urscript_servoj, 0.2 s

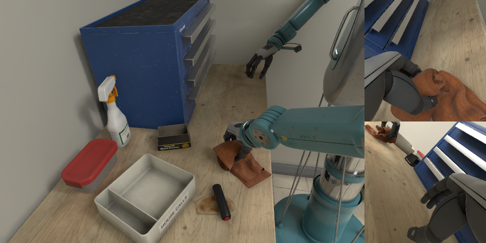R joints 65 49 -107 100 1 4 58, 405 -94 62, 15 36 -92, 36 85 39, 51, tips 15 14 124, 21 79 125, 4 79 125. L joints -45 66 5 116 67 -17 -26, 293 361 36, 16 -1 -99, -80 59 -14, 13, tips 15 -32 124, 21 -61 125, 5 -59 125. Torso joints 468. Base. Camera 95 837 512, 51 -64 -57, -82 -57 -9
servoj([1.1296, 0.8501, -1.8757, 1.7473, 0.0245, 0.0715, 1.0132]) # right
rq_move(121) # right
set_thumb([0.015, 0.014, 0.124]) # right
set_index([0.021, 0.079, 0.125]) # right
set_middle([0.004, 0.079, 0.125]) # right
servoj([-0.7823, 1.1478, 0.0881, 2.0262, 1.1627, -0.2942, -0.4493]) # left
rq_move(221) # left
set_thumb([0.015, -0.032, 0.124]) # left
set_index([0.021, -0.061, 0.125]) # left
set_middle([0.005, -0.059, 0.125]) # left
set_torso([0.468])
set_base([0.000, 0.000, 0.0000])

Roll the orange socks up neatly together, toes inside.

servoj([1.1338, 0.8495, -1.8787, 1.7475, 0.0252, 0.0711, 1.0153]) # right
set_thumb([0.015, 0.013, 0.124]) # right
set_index([0.021, 0.079, 0.126]) # right
set_middle([0.004, 0.080, 0.126]) # right
servoj([-0.7952, 1.3832, -0.1514, 1.9636, 1.2662, 0.1907, -0.4185]) # left
rq_move(255) # left
set_thumb([0.016, -0.042, 0.121]) # left
set_index([0.021, -0.057, 0.124]) # left
set_middle([0.004, -0.055, 0.124]) # left
set_base([0.000, 0.000, -0.0005])
